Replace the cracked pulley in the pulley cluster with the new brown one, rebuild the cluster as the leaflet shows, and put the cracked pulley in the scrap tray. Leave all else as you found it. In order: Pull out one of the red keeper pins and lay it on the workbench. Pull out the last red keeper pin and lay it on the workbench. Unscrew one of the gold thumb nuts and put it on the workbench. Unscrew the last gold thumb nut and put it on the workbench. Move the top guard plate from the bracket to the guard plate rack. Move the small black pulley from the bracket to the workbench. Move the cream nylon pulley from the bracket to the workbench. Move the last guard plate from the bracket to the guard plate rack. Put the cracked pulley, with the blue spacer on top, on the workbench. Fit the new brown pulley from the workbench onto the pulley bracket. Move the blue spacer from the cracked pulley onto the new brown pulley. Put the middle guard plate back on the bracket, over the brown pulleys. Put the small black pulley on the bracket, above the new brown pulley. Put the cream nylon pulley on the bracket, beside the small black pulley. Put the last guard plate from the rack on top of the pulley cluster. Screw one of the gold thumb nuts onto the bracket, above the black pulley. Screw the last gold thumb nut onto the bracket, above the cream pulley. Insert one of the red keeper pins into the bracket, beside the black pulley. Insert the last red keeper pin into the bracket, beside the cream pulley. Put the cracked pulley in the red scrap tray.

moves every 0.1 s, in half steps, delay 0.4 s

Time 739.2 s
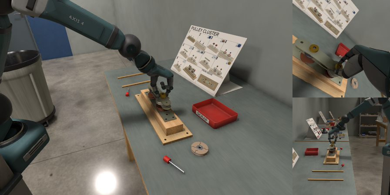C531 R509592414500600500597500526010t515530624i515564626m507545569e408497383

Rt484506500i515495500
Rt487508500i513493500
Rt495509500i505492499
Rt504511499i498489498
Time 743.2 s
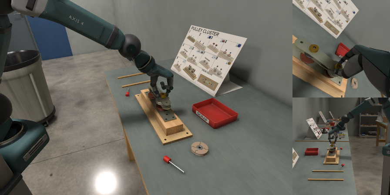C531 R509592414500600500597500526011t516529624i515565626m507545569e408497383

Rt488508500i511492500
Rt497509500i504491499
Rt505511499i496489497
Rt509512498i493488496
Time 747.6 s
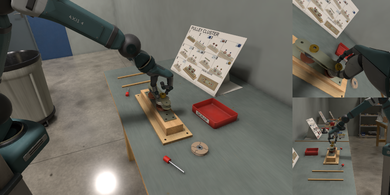C531 R509592414500600500597500526013t504527624i527566626m507545569e408497383

Rt510507499i496493497
Ri496493497
Rt510508498
Ri495493497
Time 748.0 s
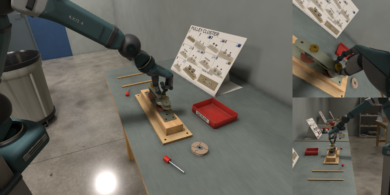C531 R509592414500600500597500526001t501535624i528557625m507545569e408497383

Rt510508498
Ri495493497
Rt509509498
hold
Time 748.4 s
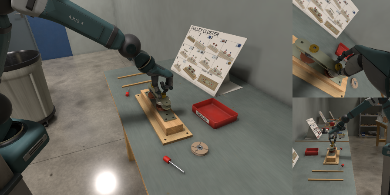C531 R509592414500600500597500526003t503533624i527558625m507545569e408497383

Rt499500500i500502500
Rt497497500i502504500
Ri503504500
Rt497499500i504502500
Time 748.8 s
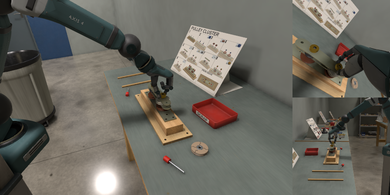C531 R509592414500600500597500526007t507531624i524561626m507545569e408497383

Rt496502500i505499500
Rt494504500i505496500
Ri504496500
Rt500506499i500494499
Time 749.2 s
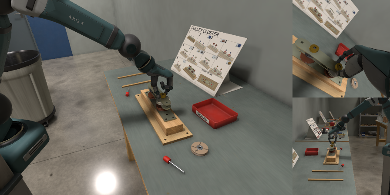C531 R509592414500600500597500526011t505528625i525565626m507545569e408497383

Rt506509499i496491498
Rt509512499i493488497
Rt510508500i494492498
hold
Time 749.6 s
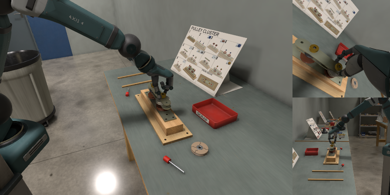C531 R509592414500600500597500526008t499531625i531562626m507545569e408497383

Rt510507499
hold
hold
Ri497493497
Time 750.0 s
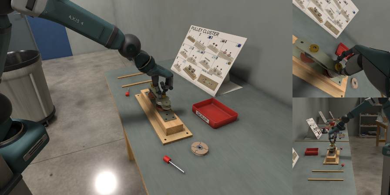C531 R509592414500600500597500526001t501535624i528558625m507545569e408497383

hold
hold
hold
Rt506511498i497490497
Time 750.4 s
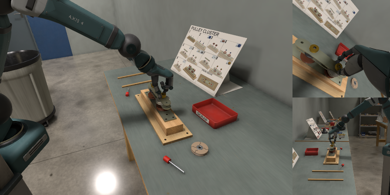C531 R509592414500600500597500526004t503533625i527559626m507545569e408497383

Rt502506499i500495499
Rt497501500i503501500
Rt496498500i504503500
Rt499496500i500506500
Rt506494499i494507500
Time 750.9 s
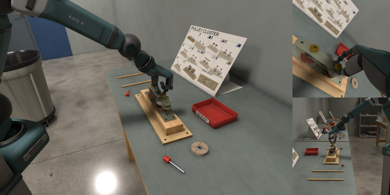C531 R509592414500600500597500526004t503533625i527559626m507545569e408497383

Rt512493500i488507500
Rt513494500i487505500
Rt499501500i501500500
Rt503499500i497501500m499499504
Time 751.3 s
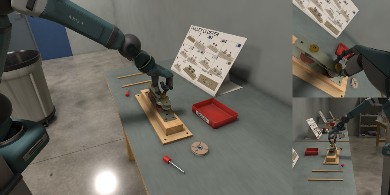C531 R509592414500600500597500526008t501531625i529563626m507545569e408497383

Rt504499500i497501500m499499505
Rt506506500i494499500
Ri498495500m500500502
Ri500494500
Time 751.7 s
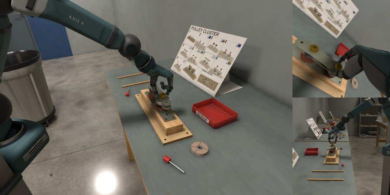C531 R509592414500600500597500526015t510526625i520568626m507544569e408497383

Rt500500499i500493500
Rt500505498i500495498
Rt501511497i501490497m500500497
Rt502516496i502487495
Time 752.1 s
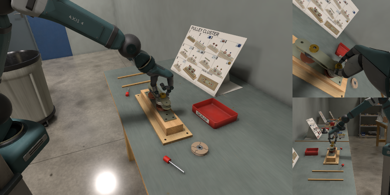C531 R509592414500600500597500526011t515529625i515567626m506543574e408497383

Rm500500497
Ri502487496m500500497
Rt501514496m500500497
Rm500500497
hold
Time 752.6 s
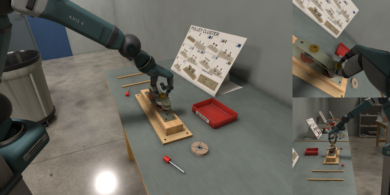C531 R509592414500600500597500526009t515530624i515565625m506544571e408497383

Rm500500497
hold
hold
Rm500500497
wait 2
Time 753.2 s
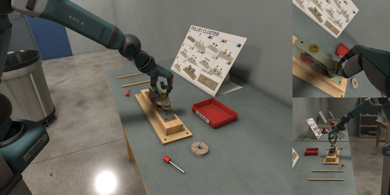C531 R509592414500600500597500526009t515530624i515565625m506544567e408497383

Rm500501499
hold
hold
hold
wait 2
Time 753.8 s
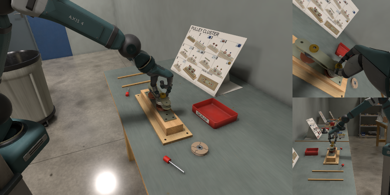C531 R509592414500600500597500526010t515530624i515565625m506545563e408497383

R500498500
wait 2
Rt501509498i502491498m500500501
Rt500497500i500503500m500500502
Rt499495500i501505500m500500503
Rt494497500i505503500
Rt489501500i511499500m500500502
Rt485506500i513494500m500500502
Rt489508500i511493500
Rt497509500i504492499m500500502
Rt506512499i496489498
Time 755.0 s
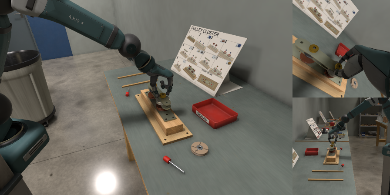C531 R509592414500600500597500526016t514526624i517569625m506545566e408497383

Rt511514498i493486496
Rt513509499i494490497
Ri495491497m500500501
Rt512509498i494491496
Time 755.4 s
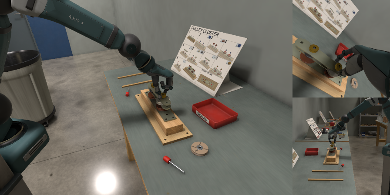C531 R509592414500600500597500526005t500533625i531562625m506545568e408497383

Rt512510497i494491496
Rt513511496i494491495
Rt513512496i494490496
Rt512514496i494489496
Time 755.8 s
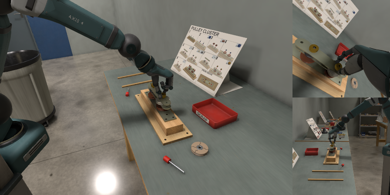C531 R509592414500600500597500526003t503534625i527559625m506545569e408497382

Rt511515495
Rt510516495i498487496
Rt504500499i498501500
Rt502497500i498504500
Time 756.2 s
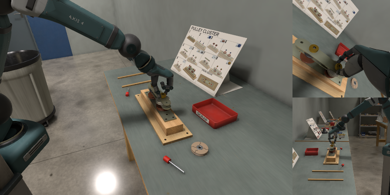C531 R509592414500600500597500526008t508531625i522562625m506545569e408497383

Rt502496500i499505500
Rt498497500i502503500
Rt491500500i509500500
Rt485504500i514496500
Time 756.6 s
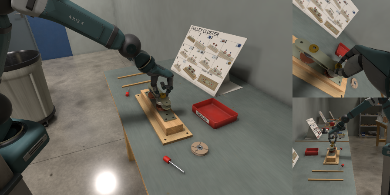C531 R509592414500600500597500526010t515529625i516565626m506545569e408497383

Rt485507500i514493500
Rt492509499i507492499
Rt502511499i499490498
Rt509514498i493487496
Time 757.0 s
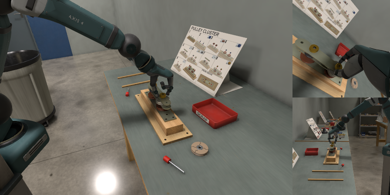C531 R509592414500600500597500526016t513526625i518569626m506545569e408497383

Rt511514498i493487496
Rt512509499i495491497
Rt513509499i495491497
Rt513509498i494492496
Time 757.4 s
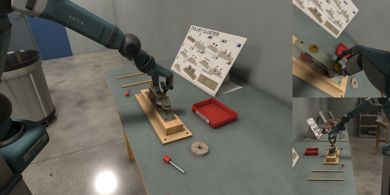C531 R509592414500600500597500526003t500534624i530560625m506545569e408497383

Rt513511497i494491496
Rt513512496i494490496
Rt513513496i495489496
Rt512514495i495488496
